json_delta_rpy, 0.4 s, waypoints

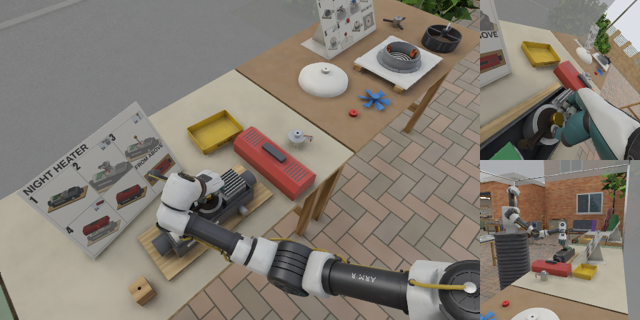R 562 -401 134, -1 1 -100, -16 -99 0, 11, tips 16 30 124, 15 67 125, 6 44 73, -10 40 65, -22 39 59. Base. Camera 314 2 931, 19 -56 -80, -95 -31 -1

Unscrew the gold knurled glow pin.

{"arm": {"position": {"x": 0.3, "y": -0.3, "z": 0.3}, "rotation": {"roll": 0.1, "pitch": -0.4, "yaw": 49.6}, "grip": 0.00, "thumb": {"thumb_x": 0.0, "thumb_y": 5.9, "thumb_z": -1.0}, "index": {"index_x": 0.9, "index_y": -8.3, "index_z": -2.1}, "middle": {"middle_x": 0.0, "middle_y": 0.0, "middle_z": -4.1}, "ring": {"ring_x": 0.0, "ring_y": 0.0, "ring_z": -4.1}, "little": {"little_x": 1.0, "little_y": 0.6, "little_z": -3.9}}, "base": {"forward": 0.1, "left": -0.1, "turn_left": 0.0}}
